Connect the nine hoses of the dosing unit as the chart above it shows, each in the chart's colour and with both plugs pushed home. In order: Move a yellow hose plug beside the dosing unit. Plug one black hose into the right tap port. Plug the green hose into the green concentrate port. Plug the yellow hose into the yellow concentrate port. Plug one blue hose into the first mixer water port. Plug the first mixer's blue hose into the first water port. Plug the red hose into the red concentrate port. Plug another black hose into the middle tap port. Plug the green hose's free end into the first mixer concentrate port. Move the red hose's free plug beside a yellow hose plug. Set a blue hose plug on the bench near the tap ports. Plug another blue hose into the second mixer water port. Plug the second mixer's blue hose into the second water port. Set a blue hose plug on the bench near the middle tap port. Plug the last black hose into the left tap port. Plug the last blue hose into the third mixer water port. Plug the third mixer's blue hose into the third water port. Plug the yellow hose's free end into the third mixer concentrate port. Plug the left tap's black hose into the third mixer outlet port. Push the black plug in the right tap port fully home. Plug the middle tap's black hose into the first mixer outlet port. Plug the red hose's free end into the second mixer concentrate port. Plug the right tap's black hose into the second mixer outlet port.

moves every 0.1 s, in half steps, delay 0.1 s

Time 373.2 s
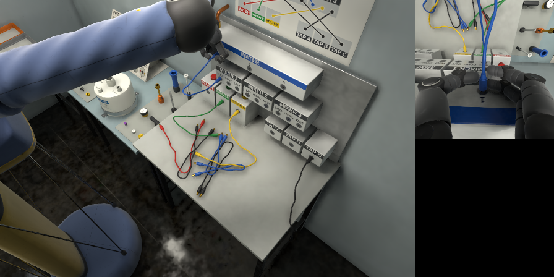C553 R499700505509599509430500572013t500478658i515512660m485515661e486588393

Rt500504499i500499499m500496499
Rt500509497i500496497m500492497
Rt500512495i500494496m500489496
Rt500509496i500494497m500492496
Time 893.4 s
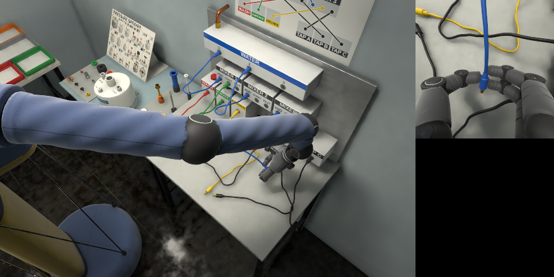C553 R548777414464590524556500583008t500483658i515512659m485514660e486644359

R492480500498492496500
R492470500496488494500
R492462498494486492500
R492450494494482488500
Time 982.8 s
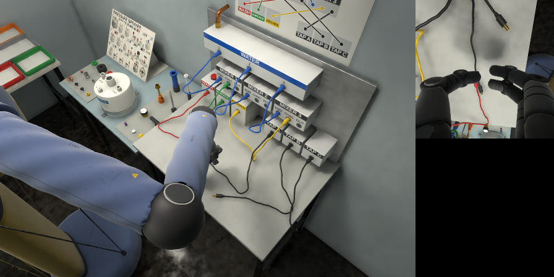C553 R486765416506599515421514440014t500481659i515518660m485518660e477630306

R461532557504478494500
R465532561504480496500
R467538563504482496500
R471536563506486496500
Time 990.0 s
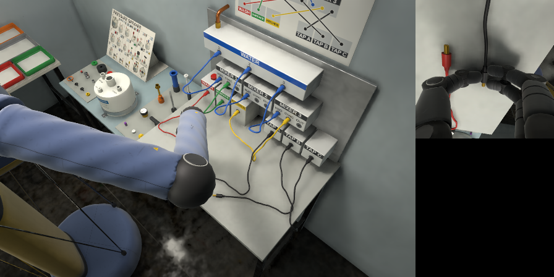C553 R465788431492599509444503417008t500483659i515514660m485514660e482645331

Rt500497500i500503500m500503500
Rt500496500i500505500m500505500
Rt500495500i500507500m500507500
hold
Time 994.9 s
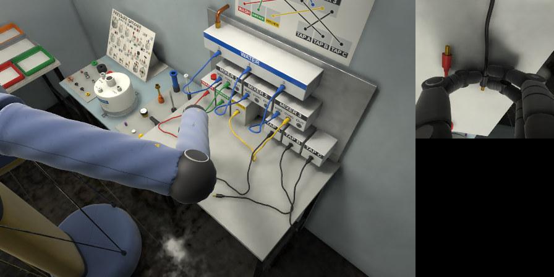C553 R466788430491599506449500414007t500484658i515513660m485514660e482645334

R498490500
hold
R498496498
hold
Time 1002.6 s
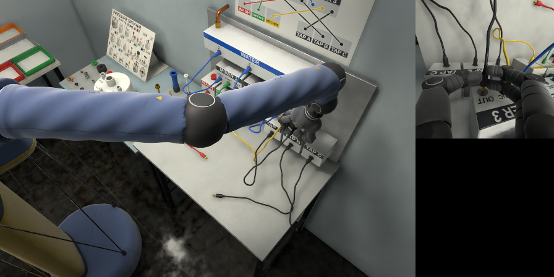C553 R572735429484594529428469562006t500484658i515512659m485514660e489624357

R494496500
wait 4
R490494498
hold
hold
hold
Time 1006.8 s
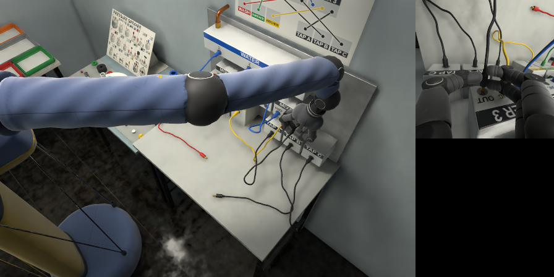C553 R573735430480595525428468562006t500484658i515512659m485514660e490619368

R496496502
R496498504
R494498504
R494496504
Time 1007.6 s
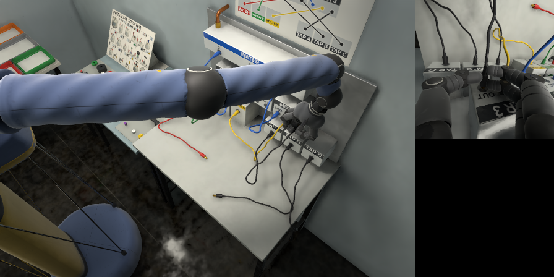C553 R574734431480595525428468562006t500484658i515512659m485514660e489619373

R492494500
R490496500
hold
hold
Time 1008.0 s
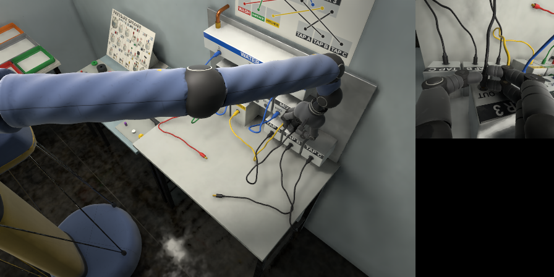C553 R575734431480595525428468562006t500484658i515512659m485514660e489619374

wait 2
Rm500493497
Rt500504498i500498499m500497499
R490498500t500499500i500501500m500501500
Rt500498500i500502500m500502500
Rt500497500i500503500m500503500
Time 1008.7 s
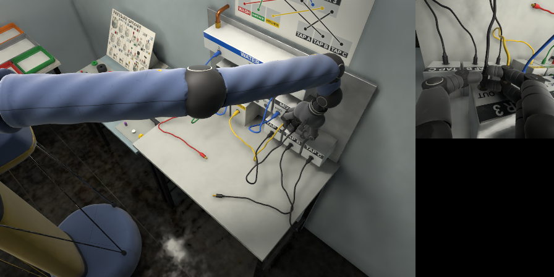C553 R575734431480595525428468562007t500484658i515512659m485514660e489619374

Rt500496500i500504500m500504500
Rt500496500i500504500m500504500
hold
Rt500499500i500503500
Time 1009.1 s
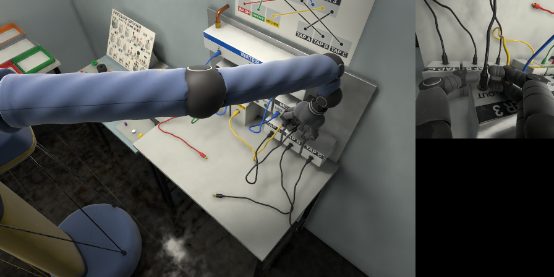C553 R575735432480595525428468562015t500479658i515516659m485518660e489619374

hold
Rt500501500
Ri500501500
R492496496i500501500
Ri500501500
R490496498i500501500
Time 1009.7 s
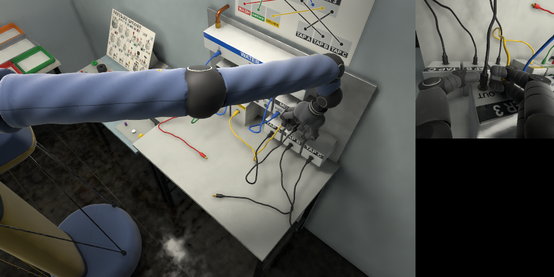C553 R575734431480595525428468562017t500479658i515519659m485519660e489619374

R488500498500504500500
R488502496502508498500
R486502494504512498500
R486500494506514498500i500500501
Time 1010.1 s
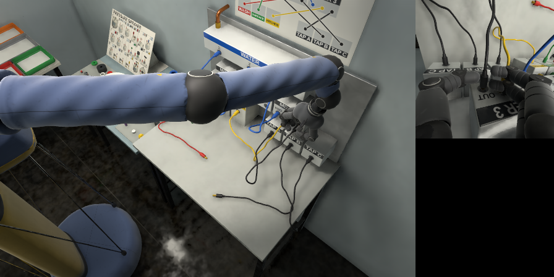C553 R574735431482595527430469564018t500479658i515520659m485519660e489619370

R488500496506514498500
R490500496506514498500
R490498500504510498500
hold
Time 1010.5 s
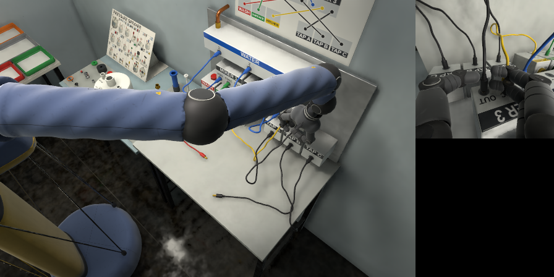C553 R573736431486594531437467570018t500479658i515520660m485519660e489620356

hold
R496496500
hold
Rt500505500i500495499m500495500
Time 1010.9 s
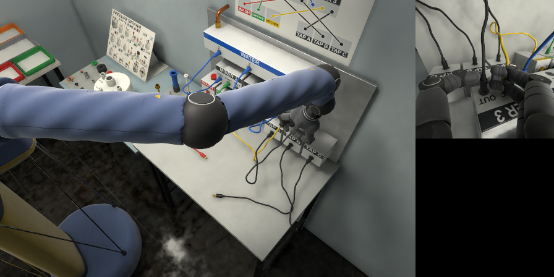C553 R573736431487594532437467570018t500479658i515520660m485519660e489620354

R496496502i500495499
R498496504i500495500
R498496504t500498500i500495500m500501500
hold
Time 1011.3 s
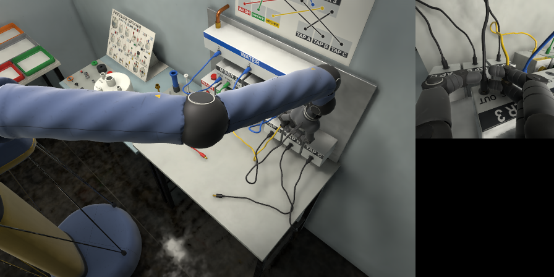C553 R573736431487594532437467570011t500483659i515515660m485516660e489621354

Ri500495500
Ri500495500
Ri500495500
Rt500503499i500499499m500498499
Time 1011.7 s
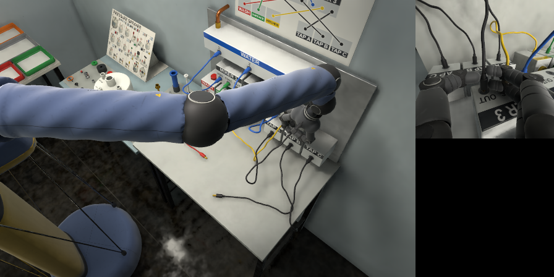C553 R573736431487594532437467570011t500480658i515510660m485517660e489621355

Rt500507498i500498498m500495498
Rt500507497i500497498
hold
Rt500507497i500495498m500495498
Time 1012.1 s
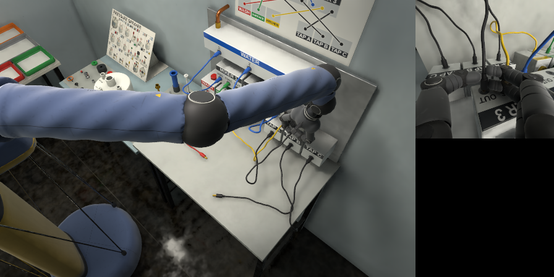C553 R573736431487594532437467570008t500482658i515510660m485516659e489621355

Rt500508496i500494497m500494497
Rt500509496m500493497
Ri500494496
Rt500509495m500492497
Ri500493496
Rt500510495
hold
Ri500492496m500492496
R498498502m500491496
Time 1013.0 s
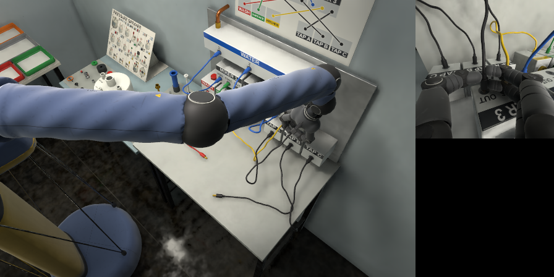C553 R573736431487594532437467570007t500483658i515509659m485516660e489621355

R500498506t500511494
R502496508i500492496m500490496
R502496508t500512493i500491495
hold
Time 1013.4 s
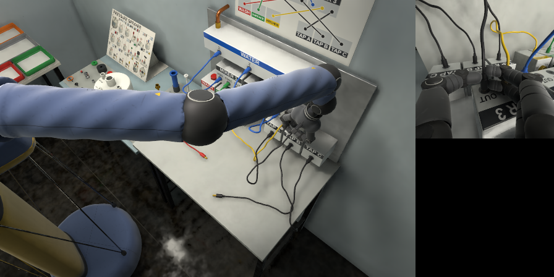C553 R574736431487594532437467570007t500483658i515509659m485516660e489621356

R500498508
R502496508
R500496508500500500500
R500496508
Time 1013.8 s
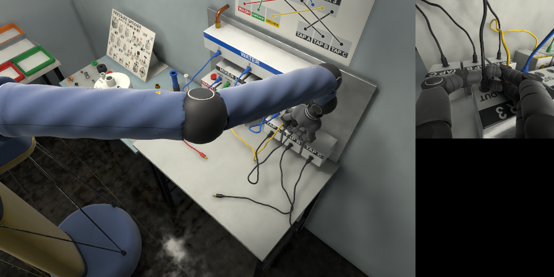C553 R575736432487594532437467570006t500483658i515508659m485516660e489621358

hold
R500498508
R500498510
hold
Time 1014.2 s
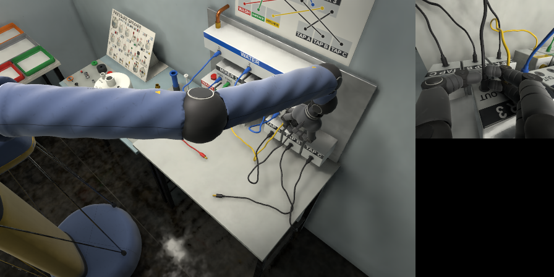C553 R575736432487594533437467570006t500483658i515508659m485516660e489621358

R502498510
hold
hold
hold
hold
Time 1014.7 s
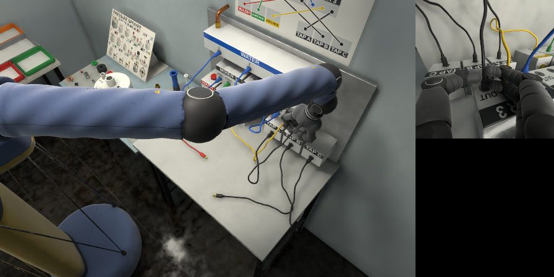C553 R575736432487594533437467570006t500483658i515509659m485516660e489621359

hold
R496496504
hold
R496498504
R494496504
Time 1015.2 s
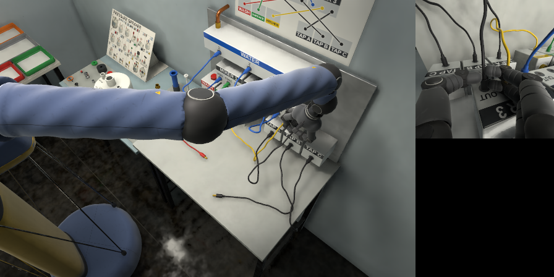C553 R575736432487594533437467570006t500484657i515508659m485516660e489621358

R492496502
R490496500
hold
R490494498
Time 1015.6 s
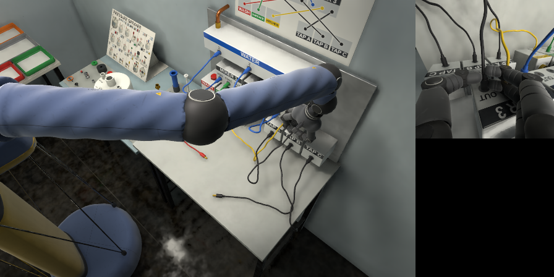C553 R574736432487594533437467570006t500483658i515508659m485516660e489621357

hold
R490496498
hold
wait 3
R494494500
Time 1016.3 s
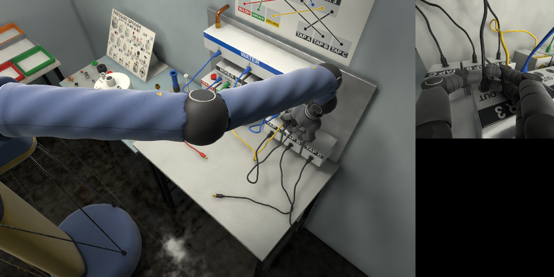C553 R574735432487594533437467570006t500484658i515508659m485515660e489621356

hold
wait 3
R494494500
hold
hold
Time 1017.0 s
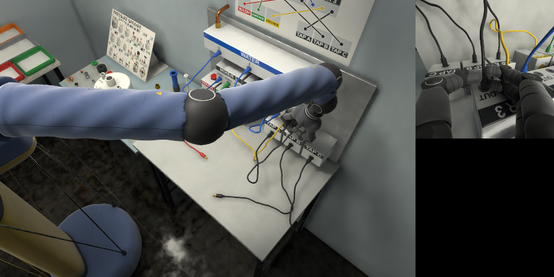C553 R574735432486594532437467570006t500483658i515508659m485515660e489621357

hold
Rt500512494
Rt500508496i500495497m500493496
Rt500501499i500504499m500499498
Rt500495501i500511501m500504500
Rt500495501i500512501m500505500
Rt500495501m500505500
Ri500504500m500503500
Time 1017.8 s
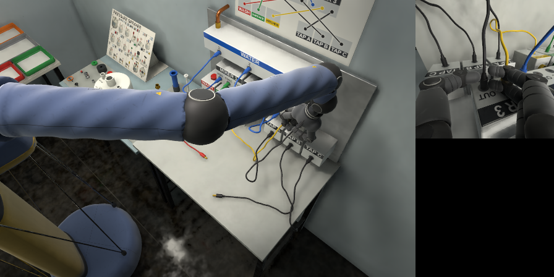C553 R574735432487594533437467570015t500480659i515517660m485518660e489620356

Rt500499500m500501500
hold
Rt500501500
hold
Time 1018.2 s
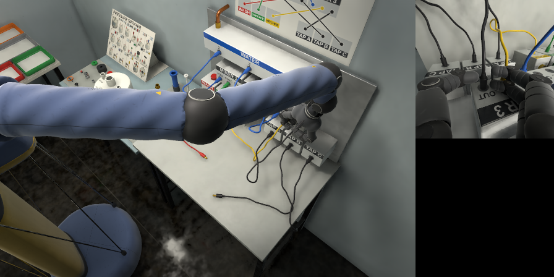C553 R574735432487594533437467570021t500477659i515521660m485521660e489621357

hold
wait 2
R498496500
hold
hold
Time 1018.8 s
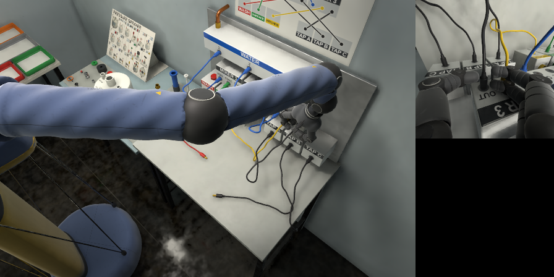C553 R574735432487594533437467570020t500478659i515521660m485521660e489621357

hold
R490492494
R486486488
R486476480500502500500
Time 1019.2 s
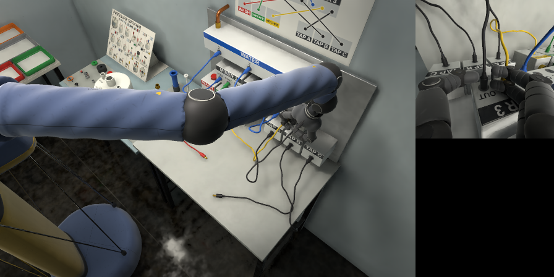C553 R574734431487594532437467570020t500478659i515521660m485521660e489620356

R488468478
R493470470
R497478466498498500500
R503486462498498498500
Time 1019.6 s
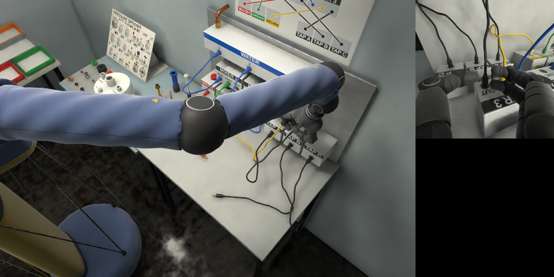C553 R573729426487594532437467571020t500478659i515521660m485521660e489617348

R507492460498498496500
R509496458498498496500
R507496460498498496500
R507496460496498496500
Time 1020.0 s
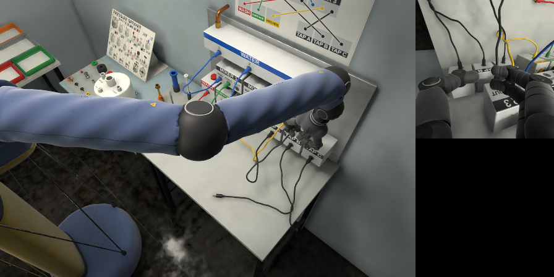C553 R576728418489594531435470570020t500478659i515521660m485521660e489616344

R507498460496498496500
R505504464496500496500
R503512464494500494500
R499520466494498492500
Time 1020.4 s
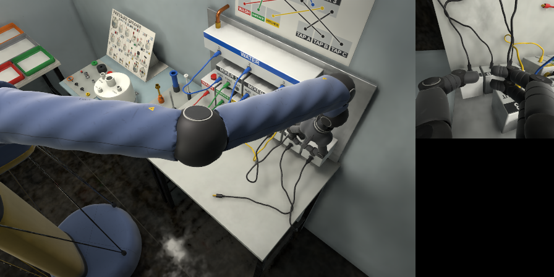C553 R578729409492596528434473570020t500478659i515521660m485521660e488615340

R495524466494498490500
R493526470494498490500
R495524472494498490500
R496520478494500492500
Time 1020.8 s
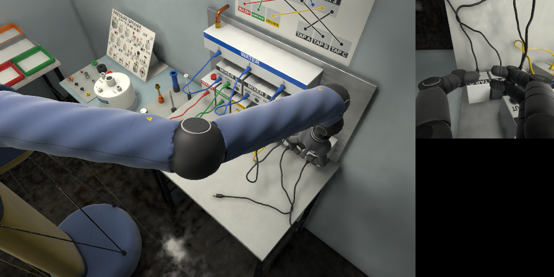C553 R578735402497597524431481570020t500478659i515521660m485521660e487617334

R496514486496500494500
R496504494
hold
hold
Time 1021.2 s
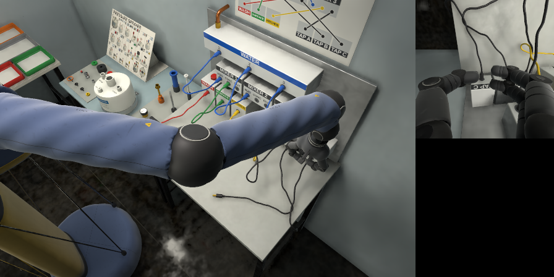C553 R578738400501598521431485571020t500478659i515521660m485521660e486618330

R496496500
hold
R498502502498500500500
R500506506498502498500
R502512512
R504516514498502498500
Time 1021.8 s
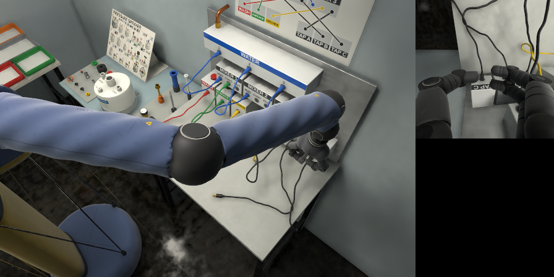C553 R579739400501598521431486571020t500478659i515521660m485521660e486618332

R508522518498502496500
R512526518496504496500
R514530518496504496500
R514528522498504496500
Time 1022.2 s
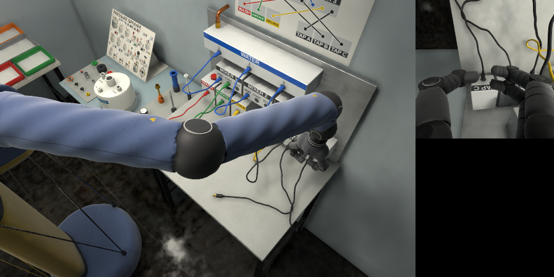C553 R582745403503598519432488573020t500478659i515521660m485521660e487621338

R512530520498502496500
R510530520498502496500
R508532522498502496500
R508532520498502496500e501530564
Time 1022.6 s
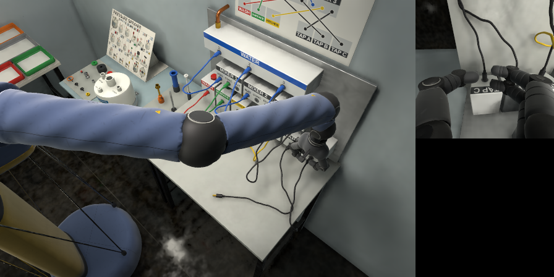C553 R585752408505598517433490574020t500478659i515521660m485521660e488626347

R508534520
R508532516
R506530514
R504524510
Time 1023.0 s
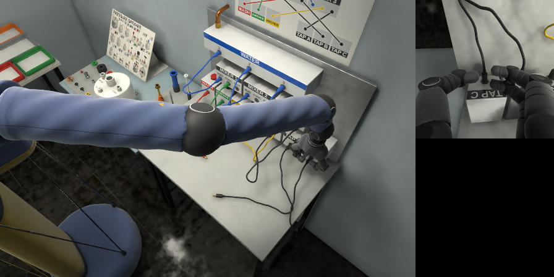C553 R588760412506598516434492575020t500478659i515521660m485521660e488632357

R500516506
R496510504
R496502500
hold
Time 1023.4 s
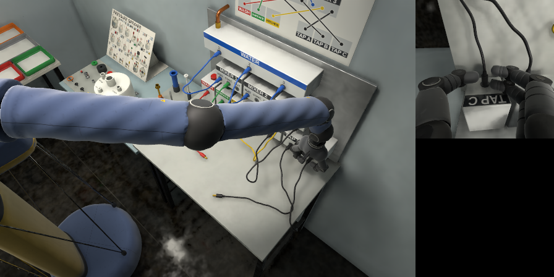C553 R590765413506598516434492575020t500478659i515521660m485521660e487636363

hold
hold
R494498500
R494502500
R494506502
